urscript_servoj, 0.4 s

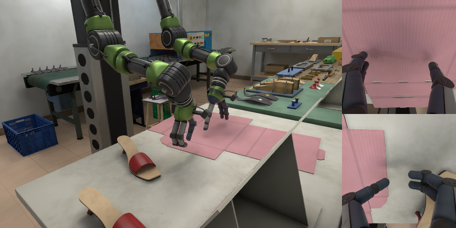R joints 8 15 66 36 -91 72, 542 -226 852, 3 -5 -100, 13 -99 6, 36, tips 0 -27 129, 12 26 131, -12 26 131. L joints -15 17 62 41 -75 89, 530 30 842, -1 0 -100, -10 -100 0, 126, tips 0 75 145, 12 -74 147, -12 -74 147. Torso joints 779. Base. Camera 924 -817 1213, -56 76 -34, 81 58 -4
servoj([0.1348, 0.2627, 1.1591, 0.6197, -1.5900, 1.2586]) # right
rq_move(183) # right
set_thumb([0.000, -0.027, 0.129]) # right
set_index([0.012, 0.026, 0.131]) # right
set_middle([-0.012, 0.026, 0.131]) # right
servoj([-0.2562, 0.2915, 1.0745, 0.7179, -1.3160, 1.5619]) # left
rq_move(0) # left
set_thumb([0.000, 0.075, 0.145]) # left
set_index([0.012, -0.074, 0.147]) # left
set_middle([-0.012, -0.074, 0.147]) # left
set_torso([0.779])
set_base([0.000, 0.000, 0.0000])

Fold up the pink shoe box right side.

servoj([0.1114, 0.2696, 1.0787, 0.6928, -1.4862, 1.3273]) # right
rq_move(182) # right
set_index([0.012, 0.026, 0.130]) # right
set_middle([-0.012, 0.026, 0.130]) # right
servoj([-0.2507, 0.2627, 1.0885, 0.7202, -1.2266, 1.6272]) # left
set_base([0.000, 0.000, -0.0001])
